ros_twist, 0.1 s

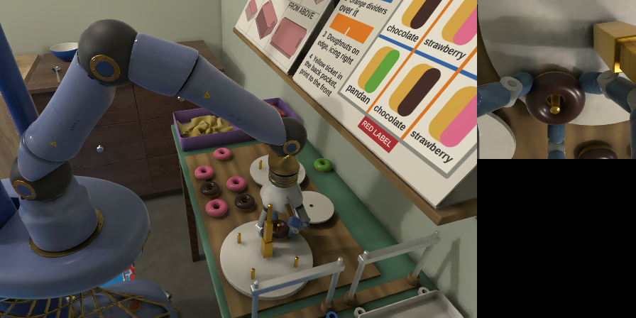R 554 43 40, 1 1 -100, -97 26 -1, 49, tips 0 -32 146, 28 16 146, -29 16 146. Base. Camera 515 -483 619, -8 80 -59, 99 10 0

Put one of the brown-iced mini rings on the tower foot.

twist: {linear: {x: 0.000, y: 0.000, z: 0.000}, angular: {x: 0.00, y: 0.00, z: 0.00}}
gripper: {position: 0.033}
thumb: {thumb_x: 0.000, thumb_y: -0.080, thumb_z: 0.029}
index: {index_x: 0.103, index_y: 0.053, index_z: 0.040}
middle: {middle_x: -0.115, middle_y: 0.066, middle_z: 0.043}
cmd_vel: {linear: {x: 0.000, y: 0.000}, angular: {z: 0.00}}
